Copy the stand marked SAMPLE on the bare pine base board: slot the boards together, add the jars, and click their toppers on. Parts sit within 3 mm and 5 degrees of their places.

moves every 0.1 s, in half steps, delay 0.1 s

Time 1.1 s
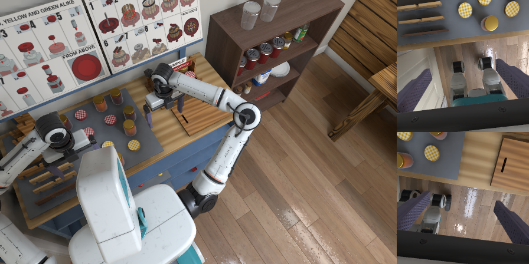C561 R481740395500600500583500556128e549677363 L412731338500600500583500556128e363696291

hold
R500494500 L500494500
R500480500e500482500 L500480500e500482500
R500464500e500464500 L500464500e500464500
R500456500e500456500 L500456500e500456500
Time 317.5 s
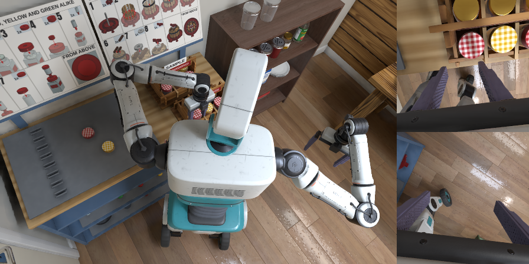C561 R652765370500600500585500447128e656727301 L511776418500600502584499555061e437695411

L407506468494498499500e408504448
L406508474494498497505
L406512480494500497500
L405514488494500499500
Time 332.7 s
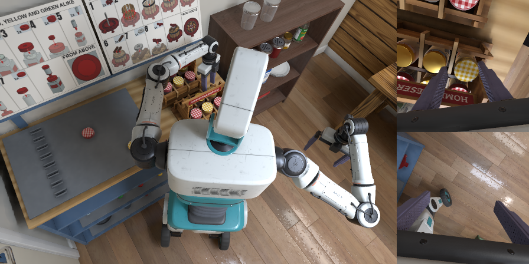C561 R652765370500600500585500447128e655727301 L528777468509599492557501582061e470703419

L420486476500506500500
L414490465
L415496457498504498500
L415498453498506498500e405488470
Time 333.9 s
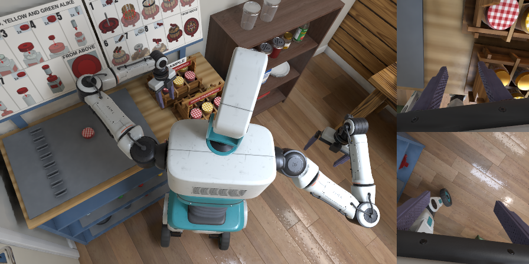C561 R652764370500600500585500447128e655727301 L475777438511599491566499576067e412699394

L440524430496504498500
L442526430496504498500
L442528430496504500503
L442528428496504500500
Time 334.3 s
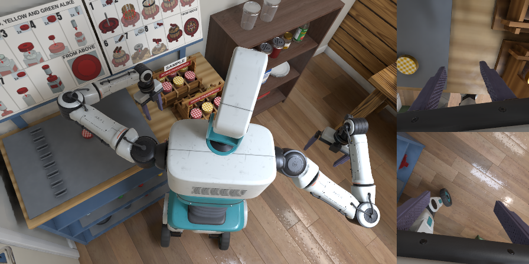C561 R652765370500600500585500447128e655727301 L462783422513599489568500574070e401703378

L440528430498504500500
L442528430498504500500
L448530431498506502500
L448534429
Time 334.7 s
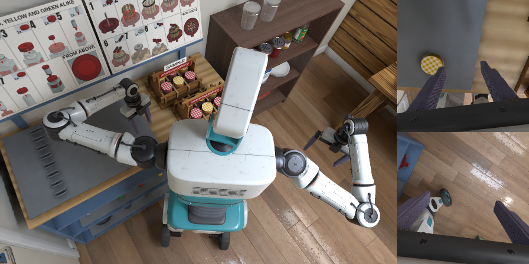C561 R652765370500600500585500447128e655727301 L450789407513598488570500571070e394707359

L450536433500504502500
L462528451500502500500
L476520469
L486512482
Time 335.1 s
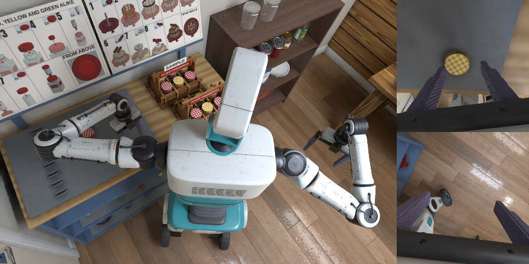C561 R652765370500600500585500447128e655727301 L441796396512598488571500570070e392708345

L491508489
hold
hold
hold
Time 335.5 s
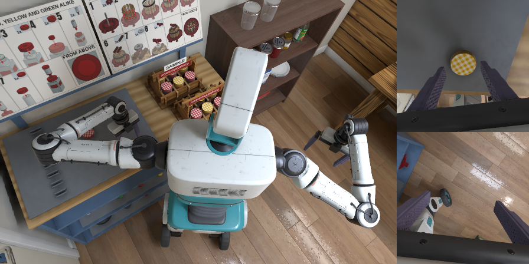C561 R652765370500600500585500447128e655727301 L440797394512598487571500570070e392708343

L500508500
L502518498
L502528496500502500500
L502534496500502500497
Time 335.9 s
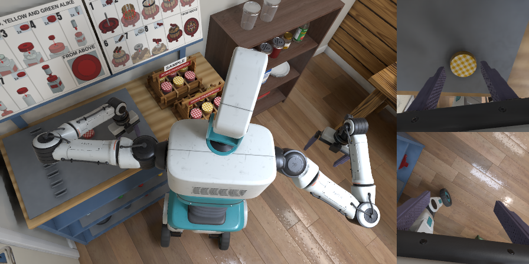C561 R652765370500600500585500447128e655727301 L440800394512598487572500570070e392708344

L502530496500502500508
L502522498
L502512498
hold
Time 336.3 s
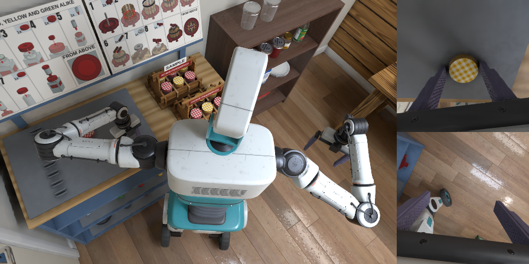C561 R652765370500600500585500447128e655727301 L441805393512598487572500569068e392708347

L500500500500500500497
hold
L500500502500500500496
L500498500500500500508
L500498500500500500497
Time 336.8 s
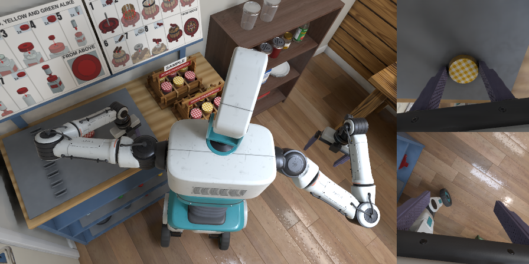C561 R652765370500600500585500447128e655727301 L441805393512598487572500569064e392708347

hold
hold
hold
L500500500500500500497
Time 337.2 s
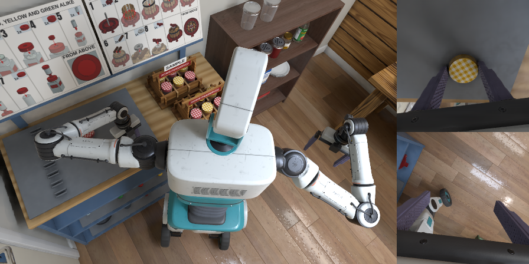C561 R652765370500600500585500447128e655727301 L441805394512598487572500569061e392708347

hold
L500500500500500500497
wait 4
L503480504500500500490
L506460513500500500490
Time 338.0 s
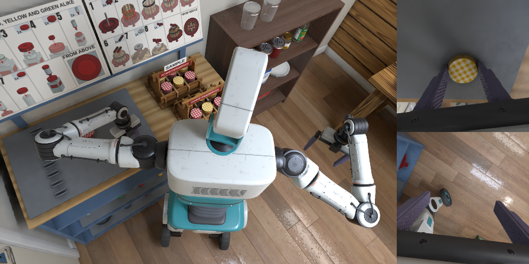C561 R652765370500600500585500447128e655727301 L441805394512598487572500569057e392708346

L514444530500506500490
L524438547500512500500
L535446563500516500500
Re500500498 L544460572498516500500e519484595
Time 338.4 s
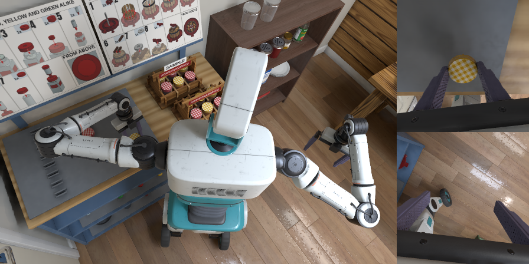C561 R652765370500600500585500447128e655727301 L445792402511598487576500565056e393707355

L549470575498516500500
L551474575502516500500
L554476571502518500500
L554472571502518500500
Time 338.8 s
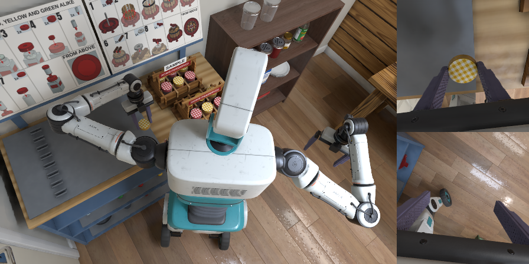C561 R652765370500600500585500447128e656727301 L456786418509598485584501554056e400704377

L556470569500518500500e551478581
L558472568500520500500
L562474568502520498500
L565480564502520498500
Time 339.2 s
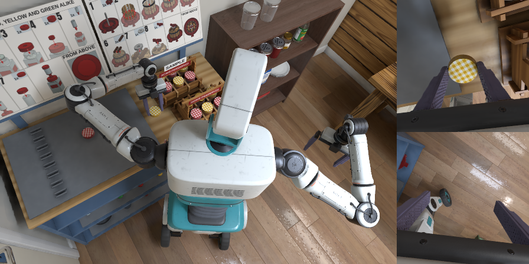C561 R652765370500600500585500447128e656727301 L469779433506598483591501541056e413700394

L569488559502520500500
L578496554500520500500
L578500554502518500500
L574502551502516500500e581500548
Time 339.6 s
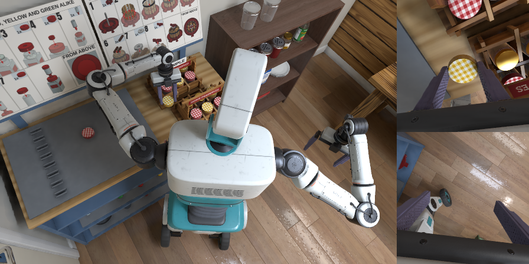C561 R652765370500600500585500447128e656727301 L485777445504598482596501527056e430700408

L578504540502512498500
L577506526502508498500
L556508505
L532508486
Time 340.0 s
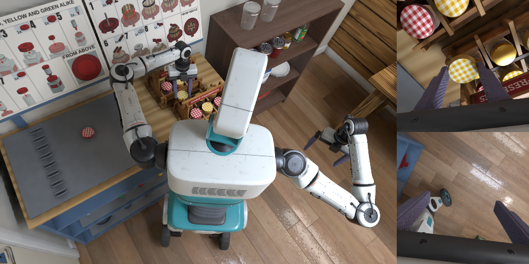C561 R652765370500600500585500447128e656727301 L501778453503598482598501519056e445701415

L516506482
L508504487
L503502492
hold
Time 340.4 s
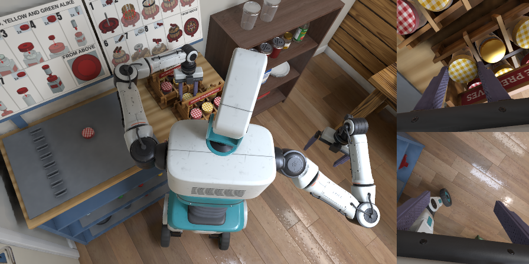C561 R652765370500600500585500447128e656727301 L505779449503598483598500519056e444701415

L500500500
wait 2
L500502496
L501506492
L499506490
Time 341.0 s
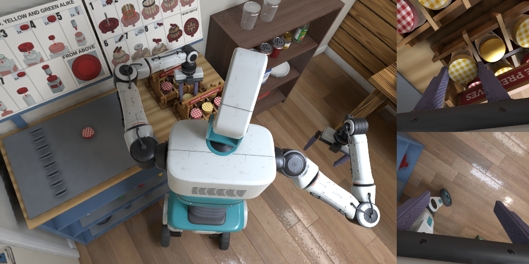C561 R652765370500600500585500447128e656727301 L505780449503598483598500519056e444702415

L499506492
L500508496
L500512498e502498500
L500510500
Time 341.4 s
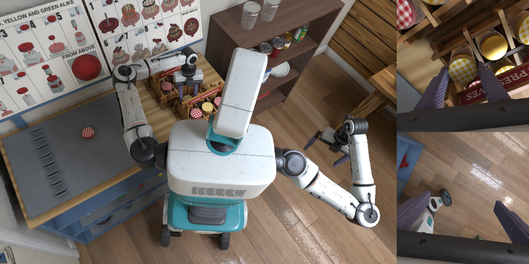C561 R652765370500600500585500447128e656727301 L505782447503598483598500519056e443702415

L502506500
L502506500
L500508500
L500506500
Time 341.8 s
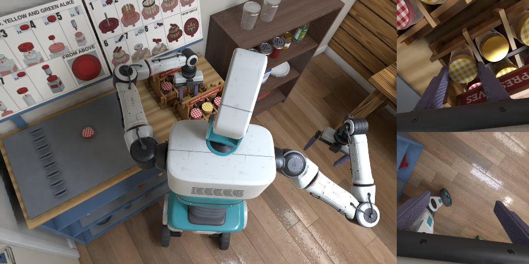C561 R652765370500600500585500447128e656727301 L505783447503598483598500519056e444702415

L500506500
L500508500
L500508500
L500508500500498500500
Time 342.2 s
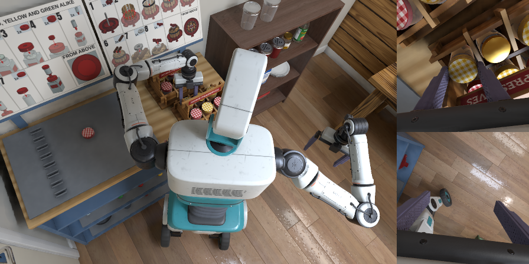C561 R652765370500600500585500447128e656727301 L505785447503598483598500519056e444703415

L500508498
L500508500
L500506500
hold
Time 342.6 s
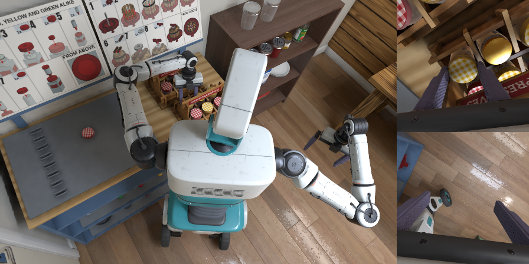C561 R652765370500600500585500447128e656727301 L505786447503598483598500520056e444704415

hold
L500498500
L500492500
hold
L502494500
hold
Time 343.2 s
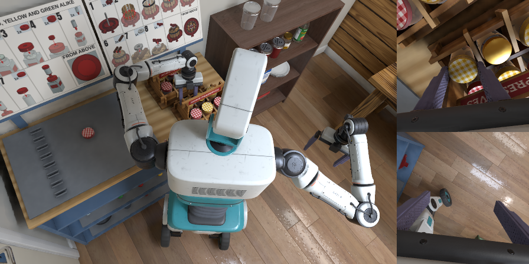C561 R652765370500600500585500447128e656727301 L505785447503598483598500520056e444703415

hold
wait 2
L498500502
L498502502
L498502500
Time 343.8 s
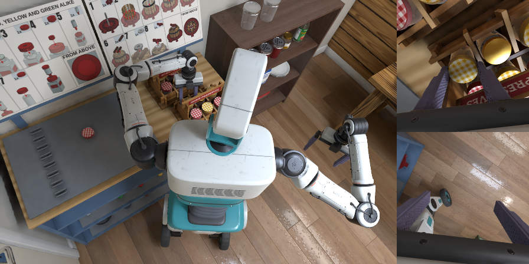C561 R652765370500600500585500447128e656727301 L505786447503598483598500520056e444704415

L500502500
L500502500
L500502500
L500504500
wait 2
L500500500
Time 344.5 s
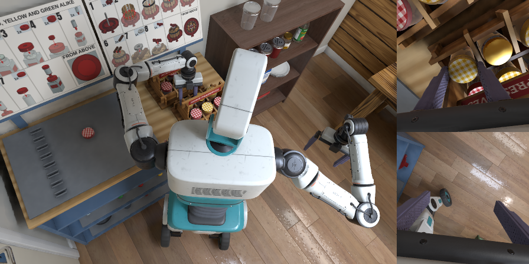C561 R652765370500600500585500447128e656727301 L505786447503598483598500520056e444704415

hold
hold
hold
L500500500500500500515
L500502500500500500504
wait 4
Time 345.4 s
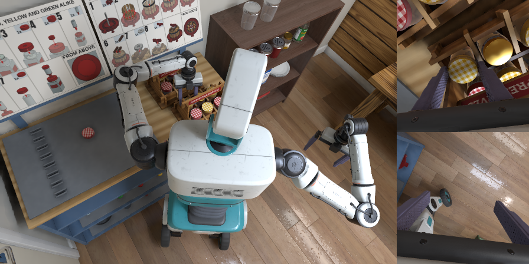C561 R652765370500600500585500447128e656727301 L505786447503598483598500520060e444704415

L500494500
L500480502
L499466508
L496462518
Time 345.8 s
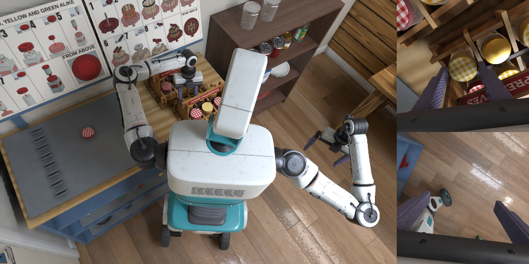C561 R652765370500600500585500447128e656727301 L505782448503598483598500520060e444702415

L493466521
L496482514
hold
hold
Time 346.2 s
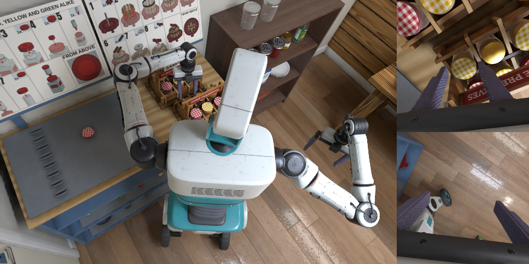C561 R652765370500600500585500447128e656727301 L504778451503598483598500520060e445701415

L480496496
L457492491502502500500
L430490483506502501500e435486470
L412490477506500501503
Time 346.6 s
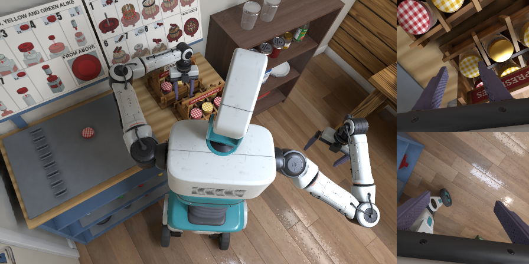C561 R652765370500600500585500447128e656727301 L495776449503599485598500519060e436699411

L405496472506502501500
L403502468506504501505
L406510464504504502500e425498440
L410512461504504502503
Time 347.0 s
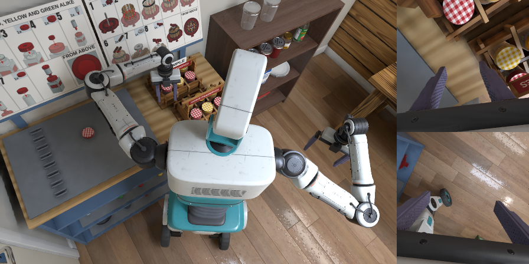C561 R652764370500600500585500447128e656727301 L474777442502599490599500517065e418699399

L412516459506504503500
L410518459506504503500
L410516461506504503500
L410518461504502502500
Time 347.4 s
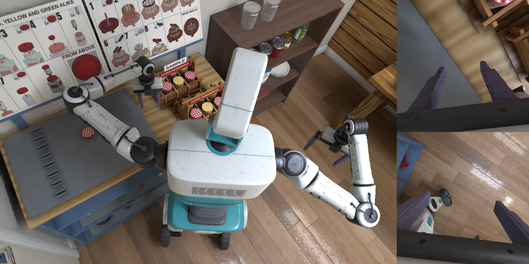C561 R652765370500600500585500447128e656727301 L454780434501600495599500514068e403702382

L410518461504502500500
L410518461506504501505
L410518461506504503500
L412518463506502503500
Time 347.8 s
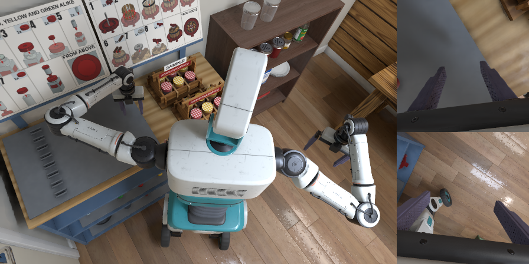C561 R652765370500600500585500447128e656727301 L434784425500600499599500512068e395706363

L412518465506502501500
L410518465506504501497
L409520467506504503500
L411520471506502503500e500518434
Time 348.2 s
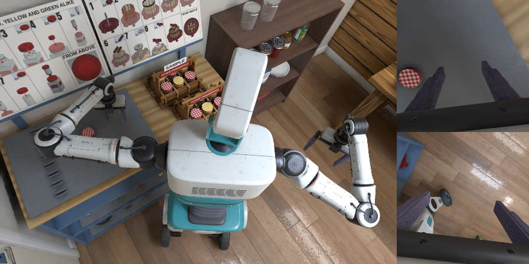C561 R652765370500600500585500447128e656727301 L415788418500600504600500509070e392708344

L409520471504502502500
L407518470504504500500
L409520473504504500500
L415524471504502502500e507508463
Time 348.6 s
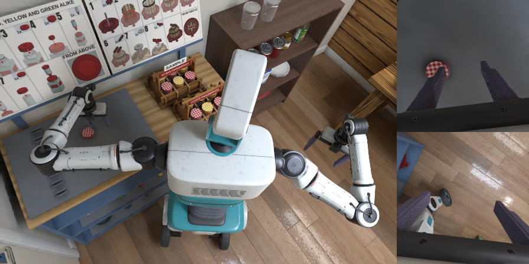C561 R652764370500600500585500447128e656728302 L395793412500600507600499506070e392710333

L434520478
L459514487
L477512491
L486506496
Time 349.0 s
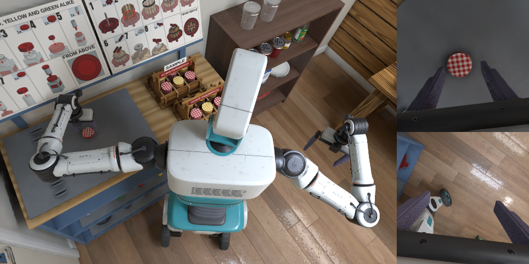C561 R652765370500600500585500447128e656727301 L384796408499600508600500506070e393711330

L494502499
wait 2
L500500500
L500502500
L500510500
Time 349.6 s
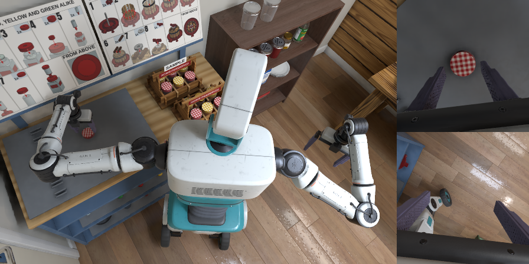C561 R652765370500600500585500447128e656727301 L383797408499600508600501506070e393711330

L500518502
L500528504
L500534504500500500497
L500530504500500500508
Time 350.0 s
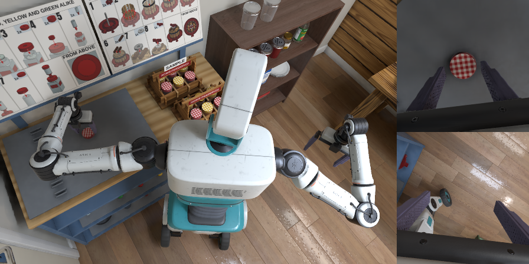C561 R652765370500600500585500447128e656727301 L383802408499600508600501506070e392711332

L500520504
L500510500
hold
L500500500500500498497
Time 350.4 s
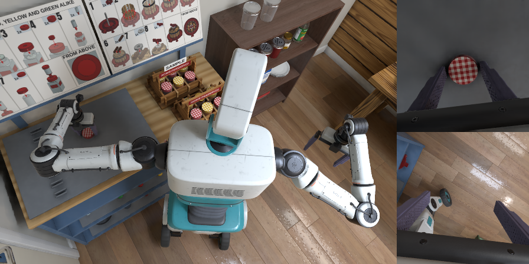C561 R652765370500600500585500447128e656727301 L383805409499600508600501506068e392711333

L500500500
hold
L500500500500500502497
hold
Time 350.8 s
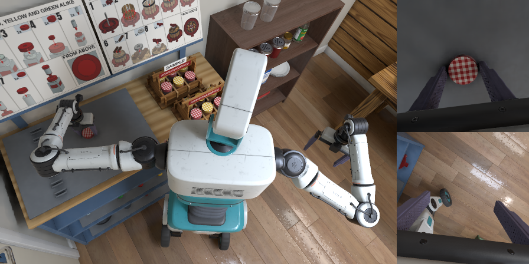C561 R652765370500600500585500447128e656727301 L383805409500600508600500506062e392711334

L500500500500500500497
hold
L500500500500500500497
hold
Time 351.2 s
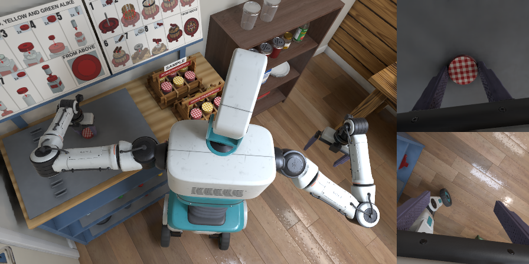C561 R652765370500600500585500447128e656727301 L383805409499600508600500506057e392711334

hold
hold
L508480497500500500490
L519460496500500500490
L542448501500496500490e505508478
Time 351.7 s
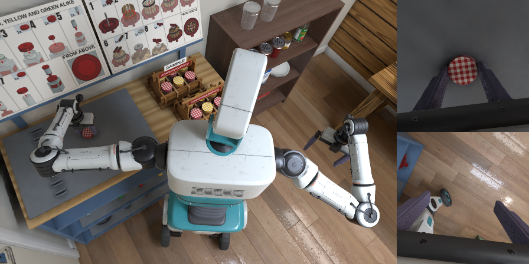C561 R652765370500600500585500447128e656727301 L385801408499600508600500506057e393711331

L569448511500492500500
L584460520500488500500
L588476525498488500500
L589480531498490498500
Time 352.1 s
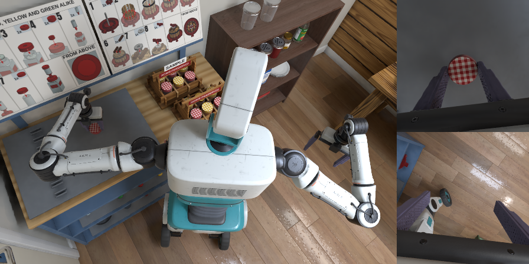C561 R652765370500600500585500447128e656726301 L399793411498600509599501513057e392711333

L589482533500490498500
L591480533500490498500
L593480534500490500500
L590478535500488500500
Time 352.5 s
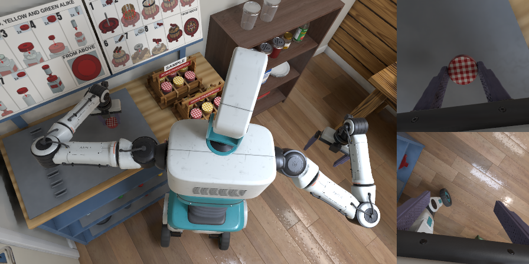C561 R652765370500600500585500447128e656726301 L419788418497600508598501521057e392708347

L588474535500488498500
L589474533500488498500
L592474536500490498500
L592476538500490498500
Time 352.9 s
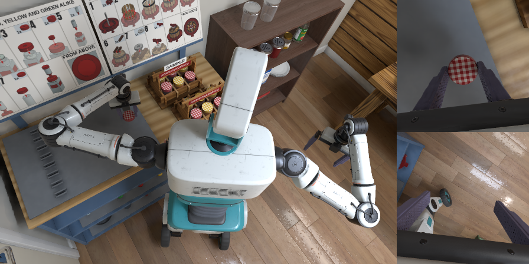C561 R652765370500600500585500447128e656726301 L439783426496600508595501530057e395704365

L592476540500488498500e539476591
L592480541500488500500
L591482545500488500500
L591490545500490498500
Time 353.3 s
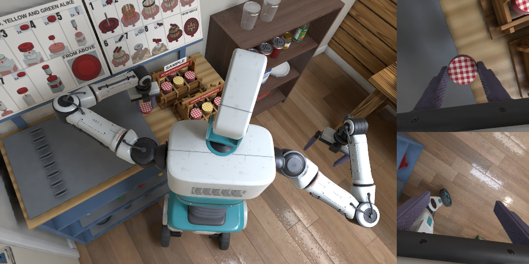C561 R652765370500600500585500447128e656727301 L459778434496600507592501538057e406700386

L589494545502490498500
L589494547502490498500
L589494549500490498500e576488568
L589496549500490500500
